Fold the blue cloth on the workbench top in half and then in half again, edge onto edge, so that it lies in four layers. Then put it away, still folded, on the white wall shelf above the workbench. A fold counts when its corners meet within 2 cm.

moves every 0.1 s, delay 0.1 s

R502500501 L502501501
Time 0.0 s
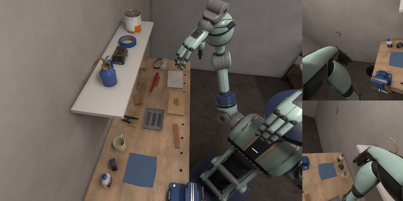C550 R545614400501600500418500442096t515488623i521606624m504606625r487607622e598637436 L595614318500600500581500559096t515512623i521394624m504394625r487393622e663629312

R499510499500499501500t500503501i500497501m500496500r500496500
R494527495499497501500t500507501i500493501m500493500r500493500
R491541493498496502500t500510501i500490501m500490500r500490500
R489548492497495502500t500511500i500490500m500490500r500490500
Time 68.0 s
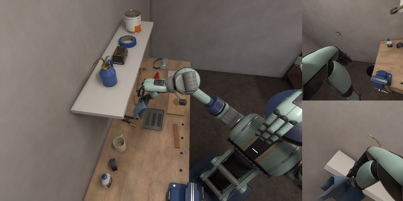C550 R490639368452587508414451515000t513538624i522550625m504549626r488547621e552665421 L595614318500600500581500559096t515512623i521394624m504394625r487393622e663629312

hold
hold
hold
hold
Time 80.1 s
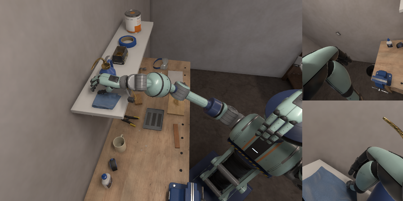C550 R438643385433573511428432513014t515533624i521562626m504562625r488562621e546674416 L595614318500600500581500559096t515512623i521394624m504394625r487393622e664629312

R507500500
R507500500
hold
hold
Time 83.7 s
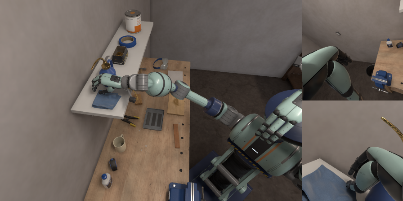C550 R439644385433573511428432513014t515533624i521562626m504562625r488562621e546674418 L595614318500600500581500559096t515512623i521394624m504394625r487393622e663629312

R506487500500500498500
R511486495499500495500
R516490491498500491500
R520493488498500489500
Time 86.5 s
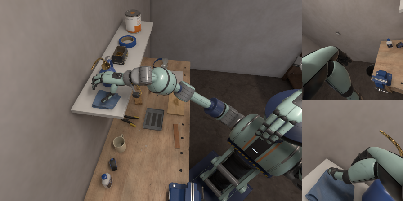C550 R447639380447584509417446514039t570532612i521587626m504587625r488584621e549664406 L595614318500600500581500559096t515512623i521394624m504394625r487393622e663629312

Rt508502495
Rt508502495
Rt497521495
Rt488535487
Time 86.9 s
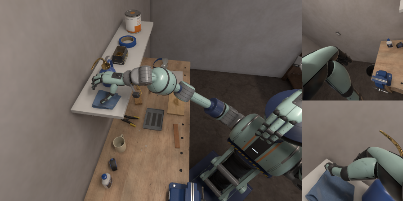C550 R447639380447584509417446514033t578539606i521587626m504587625r488584621e549664406 L595614318500600500581500559096t515512623i521394624m504394625r487393622e663629312

Rt485535485
Rt481530482
Rt482520482
Rt488513485
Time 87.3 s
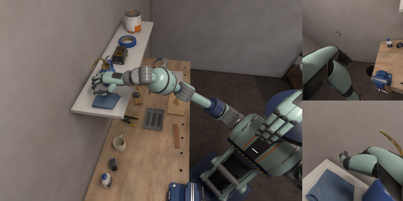C550 R447639380447584509417446514000t557581585i521587626m504587625r488584621e549664406 L595614318500600500581500559096t515512623i521394624m504394625r487393622e663629312

Rt496507489
Rt500503494
Rt501502496
hold
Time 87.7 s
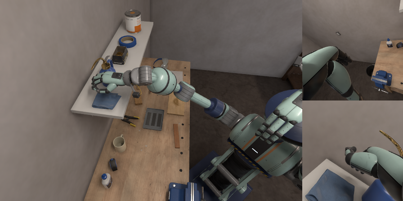C550 R447639380447584509417446514000t553588574i521587626m504587625r488584621e549664406 L595614318500600500581500559096t515512623i521394624m504394625r487393622e663629312

hold
R503510502499499503500
R503520503498498506500
R501527505497497507500
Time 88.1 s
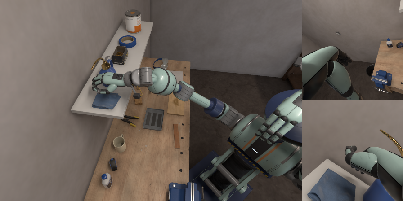C550 R447642380443582508419442514000t553588573i521587626m504587625r488584621e547670413 L595614317500600500581500559096t515512623i521394624m504394625r487393622e663629312

R501525504497497507500e492524520
R501522502498498505500
R503514500499499503500
R504507499
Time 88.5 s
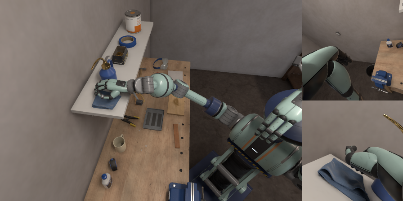C550 R446651381437577504424437513000t553588573i521587626m504587625r488584621e546678424 L595614318500600500581500559096t515512623i521394624m504394625r487393622e663629312

R504504500
R503502501
R504501501
R505500500
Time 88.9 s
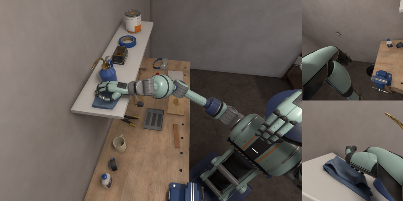C550 R447652380436577504424437513000t553588573i521587626m504587625r488584621e546679425 L595614318500600500581500559096t515512623i521394624m504394625r487393622e663629312

R506499500
R505499500
R504499501
hold
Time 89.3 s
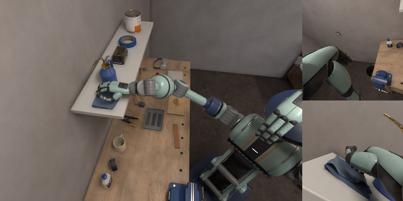C550 R448652380437577504424437513000t553588573i521587626m504587625r488584621e546679426 L595614318500600500581500559096t515512623i521394624m504394625r487393622e663629312

hold
hold
R502500501
R503501501
R504502501
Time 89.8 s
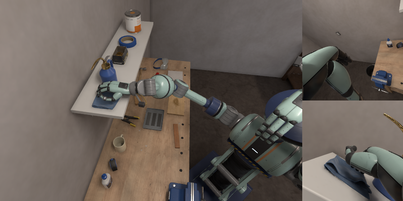C550 R448652380437577504424437513000t553588573i521587626m504587625r488584621e546679426 L595614318500600500581500559096t515512623i521394624m504394625r487393622e663629312

R506501500
hold
hold
R502499501
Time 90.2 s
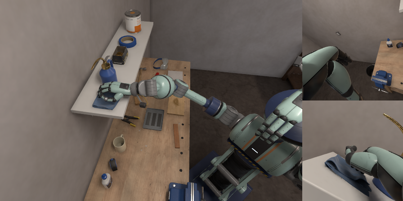C550 R449653380437577504424437513000t553588573i521587626m504587625r488584621e546680426 L595614318500600500581500559096t515512623i521394624m504394625r487393622e663629312

hold
R502498501t506494507i500490500m500490500r500493500
R503490501500499500500t510476524
R504481502500498499500t497456540
R509476503501495495500t466443542
R514476503503491491500t458452527
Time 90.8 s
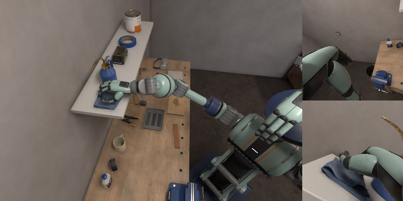C550 R450648380438578503423438512006t558556606i521577626m504577625r488578621e547676424 L595614318500600500581500559096t515512623i521394624m504394625r487393622e663629312

R517478504504488489500t467471511
R518482504504487490500t485486502
R516488505504485492500t493494500
R514494506504484494500t495498500
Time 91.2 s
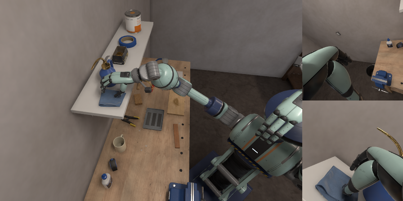C550 R457640381450586497414450494044t519518625i521577626m504577625r488578621e550669421 L595614318500600500581500559096t515512623i521394624m504394625r487393622e663629312

R513498506505484495500t497500500
R513499506505484495500
R513498505505484495500
R513498505504484495500
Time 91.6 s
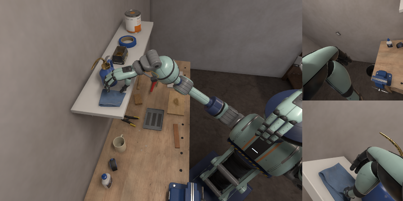C550 R461639383458590493414458470045t515517625i521577626m504577625r488578621e551667421 L595614318500600500581500559096t515512623i521394624m504394625r487393622e663629312

R510499503503490497500
R506500502501496499500
hold
hold
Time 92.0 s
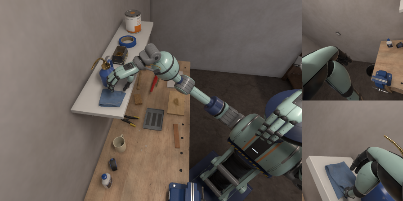C550 R464639383462592491417462458045t515517625i521577626m504577625r488578621e552666420 L595614318500600500581500559096t515512623i521394624m504394625r487393622e663629312

Rt508508500i500508500m500493500r500509500
Rt516519500i500514500m499492502r500516500
Rt516526496i500513500m500486497r500516500
Rt513527493i500509500m500485495r500512500
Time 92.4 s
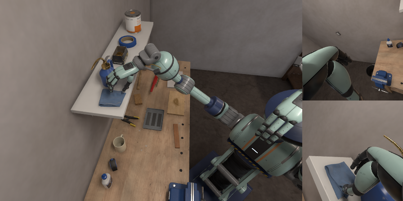C550 R464639383462592491417462459035t526529625i521588626m504570627r488590622e552666420 L595614318500600500581500559096t515512623i521394624m504394625r487393622e663629312

Rt509521492i500506500m501485494r500508500
Ri500505500m501488495
Ri500505499m501489495
Ri500504499m500491496
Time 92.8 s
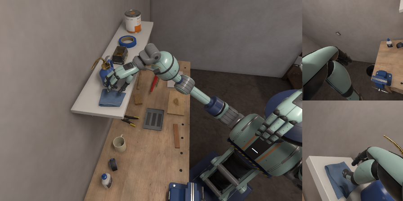C550 R464639383462592491417462459005t537553617i521596626m505552619r488600622e552666420 L595614318500600500581500559096t515512623i521394624m504394625r487393622e663629312

Ri500503500
hold
hold
Rt502491504m500508506
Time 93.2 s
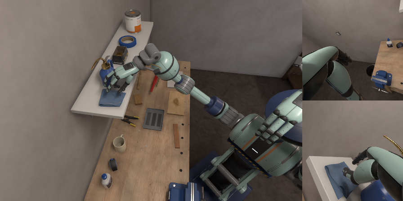C550 R464639383462592491417462459003t538554617i521600626m505545616r488600622e552666420 L595614318500600500581500559096t515512623i521394624m504394625r487393622e663629312

hold
Rm500507506
Rt500497501m500505504
hold
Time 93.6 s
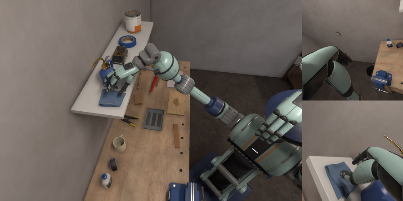C550 R464639383462592491417462459016t540546620i521600626m504554624r488600622e552666420 L595614318500600500581500559096t515512623i521394624m504394625r487393622e663629312

hold
hold
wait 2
R505502507498507499500e499499495
R508504513496513497500e499502502
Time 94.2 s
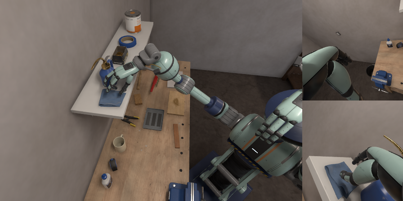C550 R464639384463592491416462462017t539545621i521600626m504556625r488600622e552666421 L595614318500600500581500559096t515512623i521394624m504394625r487393622e663629312

R510507516496514497500
R509510514496512498500
R506513509497508498500
R503513504
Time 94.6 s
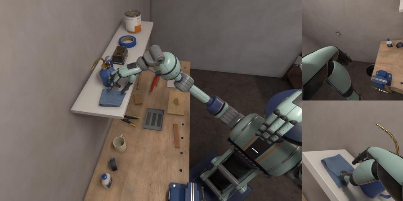C550 R467643389464593493409463479017t539545621i521600626m504556625r488600622e552670428 L595614318500600500581500559096t515512623i521394624m504394625r487393622e664629312

R502508500
R502503500
R503500501500500500500
hold
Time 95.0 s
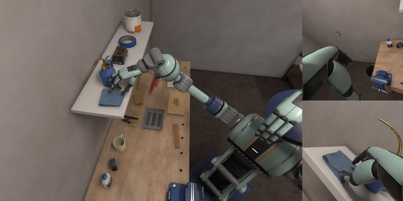C550 R467645389465593493409464479017t539545621i521600626m504556625r488600622e551672430 L595614318500600500581499559096t515512623i521394624m504394625r487393622e664629312

hold
R503499499499506500500
R504499498497512500500
R504501497497513500500
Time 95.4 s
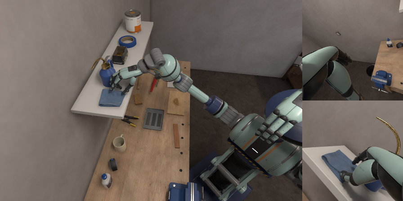C550 R468645389464593494408464488017t539545621i521600626m504556625r488600622e551671429 L595614318500600500581500559096t515512623i521394624m504394625r487393622e664629312

R504503499498509500500
R503504500
R502505502500501500500
R502504502
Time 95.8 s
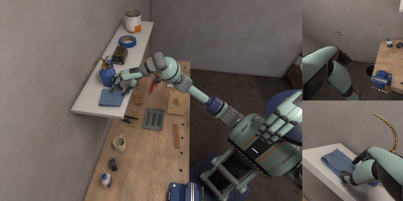C550 R468647389464593495407464496017t539545621i521600626m504556625r488600622e551672430 L595614318500600500581500559096t515512623i521394624m504394625r487393622e664629312

R502503501
hold
hold
hold
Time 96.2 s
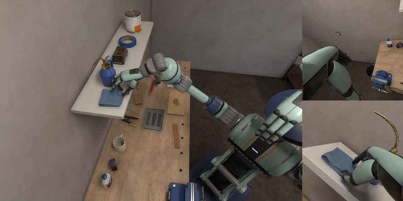C550 R468648389464593496407464496017t539546620i521600626m504556625r488600622e551673430 L595614318500600500581500559096t515512623i521394624m504394625r487393622e664629312

hold
Rt493501501
hold
hold
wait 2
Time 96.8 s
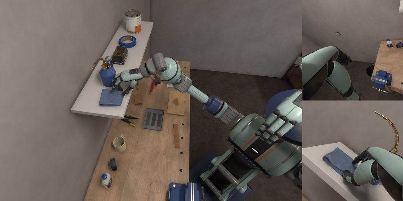C550 R468648389464593496407464496015t533548621i521600626m504556625r488600622e551673430 L595614318500600500581500559096t515512623i521394624m504394625r487393622e664629312

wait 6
R502500501
hold
hold
R503495502
R505491503
R506486503
R506484503
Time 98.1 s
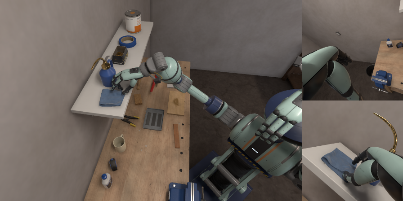C550 R469646389464593495407464496015t533547621i521600626m504556625r488600622e551671429 L595614318500600500581500559096t515512623i521394624m504394625r487393622e664629312

R506483503
R506485504
R505490503
hold
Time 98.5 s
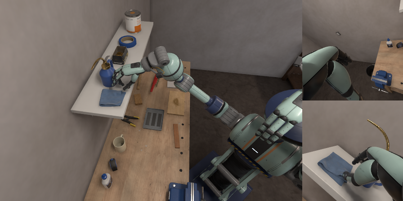C550 R470639390464593495407464496015t533547621i521600626m504556625r488600622e553667426 L595614318500600500581500559096t515512623i521394624m504394625r487393622e664629312

hold
hold
R501500500504495501500t482482503i500497499m500509500r500497500
R501500498509489501500i500494499r500493500
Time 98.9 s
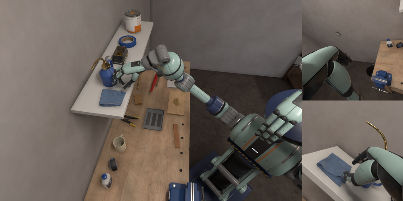C550 R471639390464593496407464495016t532546621i521600626m504556625r488600622e553667426 L595614318500600500581500559096t515512623i521394624m504394625r487393622e664629312

R502500497511486501500i500492500r500490500e499495488
R502500497511486501500i500491500r500490500
R502499498511487502500i500490500r500490500
R503500497511486502500i500489500r500490500
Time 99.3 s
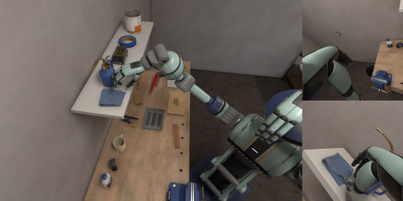C550 R470639389462593503411465472032t515530624i521589625m504564625r488588622e553666426 L595614318500600500581500559096t515512623i521394624m504394625r487393622e664629312

R502500497511486502500i500489500r500489500
R502500497510486501500i500489500r500489500
R502500497510486501500i500489500r500489500
R503500497510486501500i500489500r500489500
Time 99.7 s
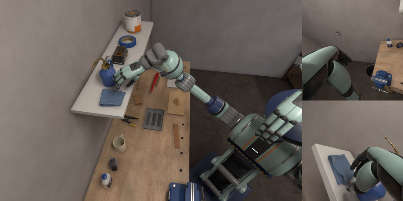C550 R470639388459591509420469449025t515529624i521575625m504565625r488574622e553665424 L595614318500600500581500559096t515512623i521394624m504394625r487393622e664629312

R503500497511487502500t501501500i499500500r500495500
R503500497511487502500t501512497i500497499m500496499r500496500
R503500497511486502500t500500501i500497500m500500501
R503500498511486501500t500497501m500501501
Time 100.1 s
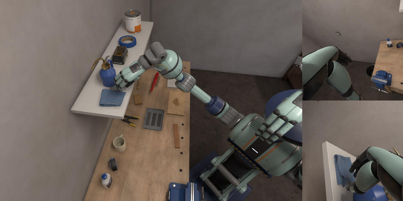C550 R470639386455588515432477430015t515535623i521568625m504563624r488566622e553664422 L595614318500600500581500559096t515512623i521394624m504394625r487393622e664629312

R503501498511486501500i500497500
R503501498510487501500i500498500
R503501499506492501500
hold
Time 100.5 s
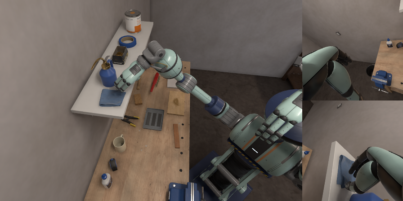C550 R470639386450585519447488416020t515530625i521564625m504565626r488565622e554662418 L595614318500600500581500559096t515512623i521394624m504394625r487393622e664629312

hold
hold
L502500501
Re497497491 L502497501e488501497
